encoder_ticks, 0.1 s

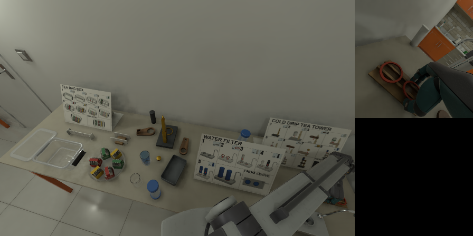R joints 66 74 276 -30 -96 128, 233 -657 23, 0 0 -100, -98 19 0, 40, tips 15 17 122, 24 71 122, 6 72 123, -8 30 73, -18 31 65. Torso joints 715. Base. Head -2 48. Camera 32 166 914, 67 -2 -74, -4 -100 0
2798,2887,276,1711,952,3502,40,15,17,122,24,71,122,6,72,123,-8,30,73,-18,31,65,715,0,0,2048,2025,2593

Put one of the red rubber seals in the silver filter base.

2798,2888,276,1710,951,3501,39,15,18,122,24,71,123,6,72,122,-8,30,74,-18,32,68,715,0,0,2048,2025,2593
